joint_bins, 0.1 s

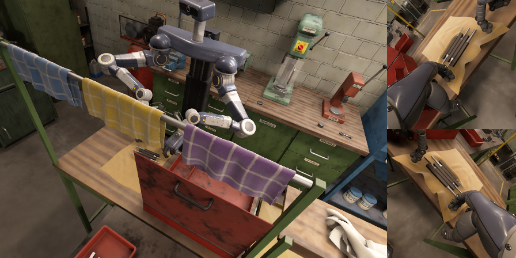R joints 40 80 -108 112 41 -62 68, 442 -80 17, -6 -2 -100, 95 31 -6, 53, tips 15 13 124, 24 80 125, 6 82 125, -10 40 66, -21 39 59. L joints 55 56 -94 113 38 -72 36, 448 122 17, -6 3 -100, -93 37 6, 53, tips 15 -13 124, 23 -80 125, 6 -81 125, -10 -40 66, -22 -39 59. Torso joints 558. Base. Camera 1132 449 873, -71 -24 -66, -44 89 15

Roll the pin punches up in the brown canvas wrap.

129 127 127 131 126 126 130 137 128 128 128 128 128 128 128 128 128 128 128 128 128 128 128 130 127 126 131 127 127 129 136 128 128 128 128 128 128 128 128 128 128 128 128 128 128 128 128 128 128 128
